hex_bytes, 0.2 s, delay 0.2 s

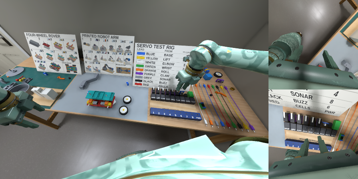R 268 394 322, 0 100 0, 97 0 26, 31. L -432 390 151, 0 100 0, -27 0 96, 69. Base. Camera 535, 0 78 62, 100 0 0

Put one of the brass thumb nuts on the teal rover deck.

7FE8007FC800800800B838008008008008008005FB7B66B5890
